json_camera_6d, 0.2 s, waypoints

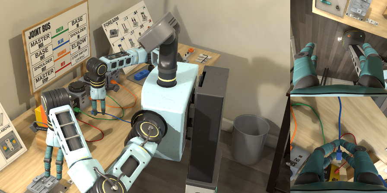R -201 63 1918, -1 84 55, 10 55 -83, 0, tips 18 -2 131, 19 7 132, -19 14 130, -19 -12 130. L -255 197 1344, -2 83 55, 25 -53 81, 112, tips 19 66 131, 19 -66 131, -19 -66 131, -19 66 131. Base. Camera 1221, 2 -83 -55
{"right": {"position": [-0.201, 0.063, 1.918], "rotation": [0.995, -0.046, 0.093, 0.103, 0.545, -0.832], "gripper": 0.000, "thumb": [0.018, -0.002, 0.131], "index": [0.019, 0.007, 0.132], "middle": [-0.019, 0.014, 0.130], "ring": [-0.019, -0.012, 0.130]}, "left": {"position": [-0.255, 0.197, 1.344], "rotation": [-0.967, -0.154, 0.202, 0.253, -0.529, 0.810], "gripper": 0.112, "thumb": [0.019, 0.066, 0.131], "index": [0.019, -0.066, 0.131], "middle": [-0.019, -0.066, 0.131], "ring": [-0.019, 0.066, 0.131]}, "base": [0.000, 0.000, 0.000]}

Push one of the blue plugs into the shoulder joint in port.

{"right": {"position": [-0.209, 0.035, 1.963], "rotation": [0.981, 0.116, -0.154, -0.193, 0.541, -0.819], "gripper": 0.000, "thumb": [0.018, 0.024, 0.114], "index": [0.019, -0.030, 0.103], "middle": [-0.019, -0.021, 0.108], "ring": [-0.019, 0.022, 0.108]}, "left": {"position": [-0.255, 0.197, 1.345], "rotation": [-0.967, -0.154, 0.202, 0.253, -0.528, 0.811], "gripper": 0.112, "thumb": [0.019, 0.066, 0.131], "index": [0.019, -0.066, 0.131], "middle": [-0.019, -0.066, 0.131], "ring": [-0.019, 0.066, 0.131]}, "base": [0.000, 0.000, 0.000]}
